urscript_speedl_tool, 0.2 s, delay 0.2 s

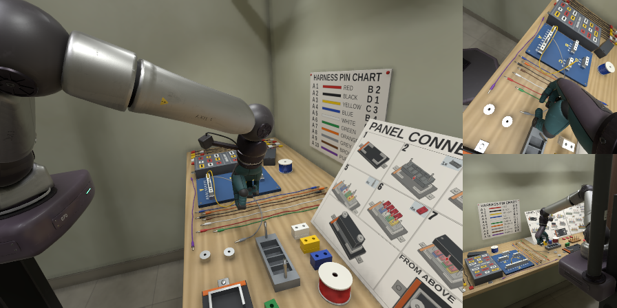R -18 329 465, -11 92 -36, -15 35 93, 5, tips 17 33 106, 18 61 108, 6 43 74, -10 40 66, -21 39 60. Base. Camera 405, -4 35 94, 99 12 0

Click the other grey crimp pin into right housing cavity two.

speedl(in_tool([-0.023, -0.023, 0.083, -0.52, 0.03, -0.39]), a=5)
rq_move(242)
set_thumb([0.000, 0.000, 0.000])
set_index([0.000, 0.000, 0.000])
set_middle([0.000, 0.000, 0.000])
set_ring([0.000, 0.000, 0.000])
set_little([0.000, 0.000, 0.000])
set_base([0.000, 0.000, 0.00])
